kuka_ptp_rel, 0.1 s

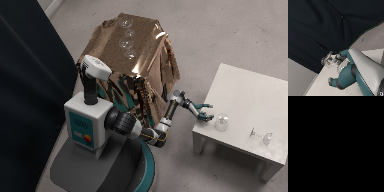R joints 37 17 89 105 103 -8, 507 -512 530, 41 -91 0, -91 -41 0, 49, tips 15 15 124, 24 79 126, 6 79 125, -10 40 66, -21 39 59. Torso joints 30. Camera -234 -697 2112, 38 34 -86, 43 -89 -16

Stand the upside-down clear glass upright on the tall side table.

PTP_REL {A1 -2.88, A2 2.00, A3 2.83, A4 2.14, A5 0.05, A6 0.24}
